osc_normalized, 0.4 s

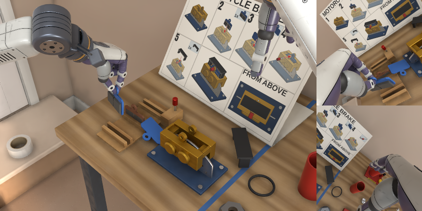R 622 -65 1229, 0 0 -100, 100 0 0, 96, tips 15 -12 123, 21 106 124, 4 106 125, -13 107 122, -28 104 102. L 562 269 1023, 5 -1 -100, -100 4 -5, 0, tips 15 -42 123, 17 -51 124, 7 -45 62, -10 -43 56, -22 -41 51. Camera 131 -275 1554, 55 52 -65, 68 -74 -2

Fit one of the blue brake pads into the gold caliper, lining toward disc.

[0.000, 0.000, 0.000, 0.000, 0.000, 0.000, -1.00, 0.000, 0.000, 0.000, 0.000, 0.000, 0.000, 0.000, 0.000, 0.000, 0.000, 0.000, 0.000, 0.000, 0.000, 0.000, 0.067, -0.204, 0.116, 0.000, 0.000, 0.000, 1.00, 0.000, 0.000, 0.000, 0.000, 0.000, 0.000, 0.000, 0.000, 0.000, 0.000, 0.000, 0.000, 0.000, 0.000, 0.000]
